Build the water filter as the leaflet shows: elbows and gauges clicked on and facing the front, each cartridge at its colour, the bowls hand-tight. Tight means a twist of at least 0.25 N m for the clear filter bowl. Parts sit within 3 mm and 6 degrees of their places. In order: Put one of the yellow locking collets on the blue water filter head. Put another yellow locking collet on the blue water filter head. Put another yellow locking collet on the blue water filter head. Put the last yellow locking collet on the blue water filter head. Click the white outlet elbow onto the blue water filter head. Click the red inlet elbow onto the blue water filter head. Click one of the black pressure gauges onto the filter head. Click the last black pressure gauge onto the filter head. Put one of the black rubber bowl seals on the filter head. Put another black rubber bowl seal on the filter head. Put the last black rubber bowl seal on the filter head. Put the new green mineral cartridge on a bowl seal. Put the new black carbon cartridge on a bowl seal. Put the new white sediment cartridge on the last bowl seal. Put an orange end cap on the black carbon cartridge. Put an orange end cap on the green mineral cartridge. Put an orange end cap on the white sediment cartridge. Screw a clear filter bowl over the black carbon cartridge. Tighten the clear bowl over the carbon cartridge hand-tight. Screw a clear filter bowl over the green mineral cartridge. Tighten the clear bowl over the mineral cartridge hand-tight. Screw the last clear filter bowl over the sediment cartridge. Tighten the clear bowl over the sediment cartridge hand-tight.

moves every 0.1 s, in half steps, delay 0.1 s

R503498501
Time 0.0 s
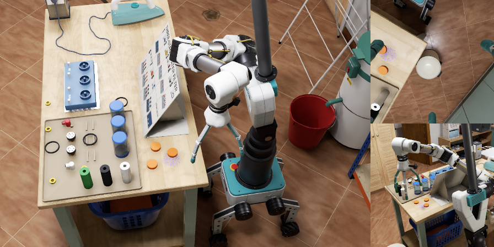C551 R527817483500600500518500402175t500404700i583548700m417548700e502783563

Rt500506500i495497500m505497500
R503496501t500512500i490494500m510494500e503490505
Rt500512500i490494500m510494500e504488507
Rt500511500i491495500m509495500
Rt500511500i490495500m510495500
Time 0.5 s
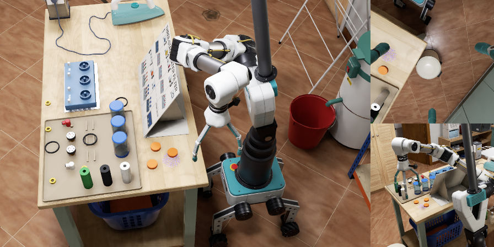C551 R527817483500600500518500402156t500415700i573542700m427542700e502782563

Rt500511500i491495500m509495500
Rt500511500i491495500m509495500
Rt500511500i491494500m509494500
Rt500511500i491494500m509494500
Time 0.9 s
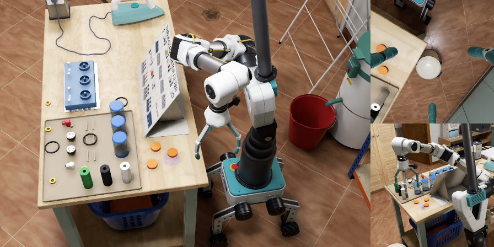C551 R527817483500600500518500402130t500430700i562536700m438536700e502781564

Rt500511500i490494500m510494500
R503496501t500511500i490495500m510495500
Rt500511500i490495500m510495500
Rt500512500i490494500m510494500
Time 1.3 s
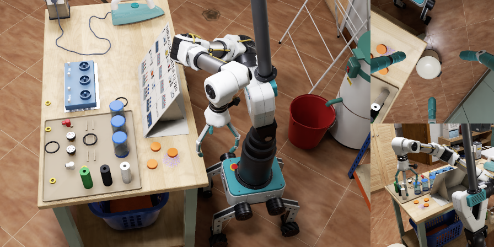C551 R527817483500600500518500402100t500444700i550529700m450529700e502781564

Rt500512500i490494500m510494500
Rt500512500i490494500m510494500
Rt500512500i489494500m511494500
Rt500512500i489494500m511494500
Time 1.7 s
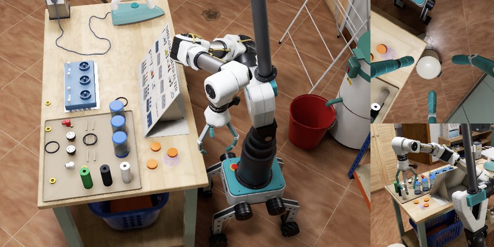C551 R527817483500600500518500402071t500460700i537521700m463521700e503781564

R504498500t500506500i489494500m511494500
R505492502t500505500i495497500m505497500e499502498
R507480501t500503499i498498499m502498499e503494496
R508466503499500503500t500511498i491494497m509494497e508480498
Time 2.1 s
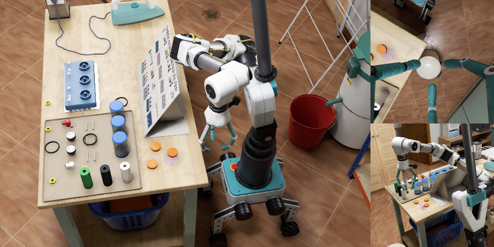C551 R528817483500600500518500402044t500471700i525514700m475514700e503781564

R508450503t500501500i498499500m502499500e515466499
R508440503e520458499
R503438501e521454500
R502444499e516456501
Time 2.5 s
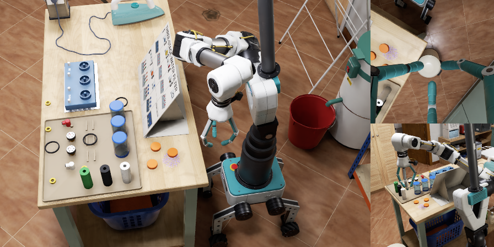C551 R528810484499600500518500402036t500475699i521512699m479512699e505776563

R503444501e515452503
R503444501e515450503
R501446502e514450504
R501446502e513454502
